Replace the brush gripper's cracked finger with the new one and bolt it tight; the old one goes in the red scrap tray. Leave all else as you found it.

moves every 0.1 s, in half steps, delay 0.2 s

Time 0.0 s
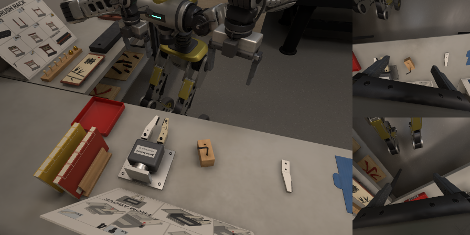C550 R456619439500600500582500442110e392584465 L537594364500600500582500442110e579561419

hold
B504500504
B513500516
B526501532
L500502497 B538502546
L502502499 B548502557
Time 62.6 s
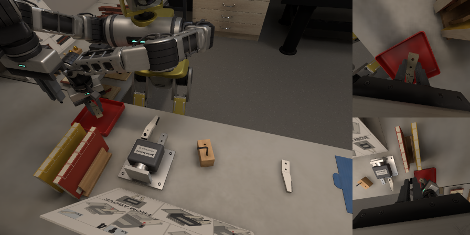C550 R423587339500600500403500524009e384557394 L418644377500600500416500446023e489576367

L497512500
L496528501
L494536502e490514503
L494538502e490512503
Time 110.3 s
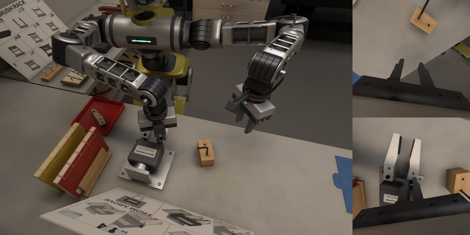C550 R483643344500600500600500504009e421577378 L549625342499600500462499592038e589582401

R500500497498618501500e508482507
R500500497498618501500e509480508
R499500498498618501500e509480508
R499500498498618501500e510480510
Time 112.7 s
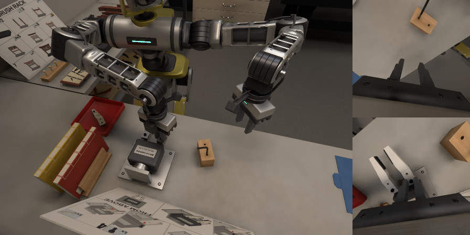C550 R483642343500600500588500453016e422574380 L549625342499600500462499592038e589582401

R506502515500496500500
R502504506
R500510500
R500516500
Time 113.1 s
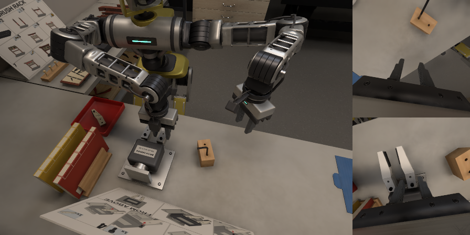C550 R484643346500600500596500471035e421574379 L549625342499600500462499592038e589582401

R503512500
R501506502500500500483
hold
R499500498
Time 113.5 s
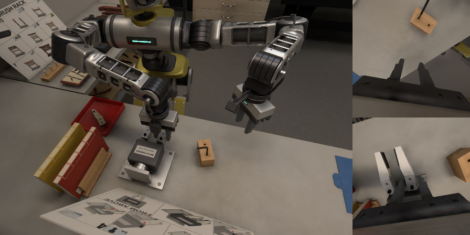C550 R484645346500600500596500471035e421576379 L549625342499600500462499592038e589582401

hold
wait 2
R500500500500500500514
R500500500500500500511
hold
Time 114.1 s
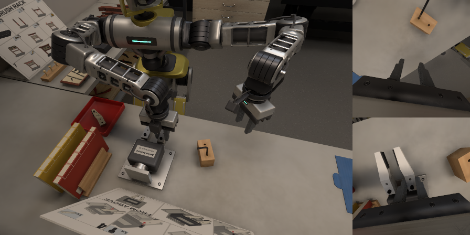C550 R484645346500600500596500471023e421576379 L549625342499600500462499592038e589582401

hold
R500492500 L494500499499502498504
R500472500 L481498494499506498500
R492454506500498500500 L462496486500510500507
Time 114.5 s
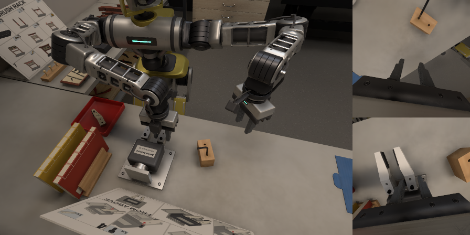C550 R484645346500600500596500471034e421576379 L549625342499600500462499592038e589582401

R477444519500492500505 L442496478502514499500
R457448536500484500500e446456515 L426498470500520497510
R434462556500474500500e421456518 L415500466499524498500
R418476570501468502503e402466522 L417504464500524500506
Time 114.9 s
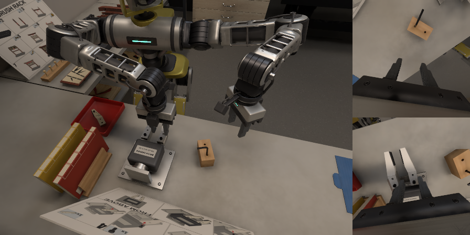C550 R482636348500600500596500474039e418571380 L541625339500600501469500595049e585578395

R411484575503466500500e397476529 L425512468502520499500
R410486573503466500504 L442520475499514498500
R410484573501466502500 L471526487497508500500
R413484571501466502503 L492524496
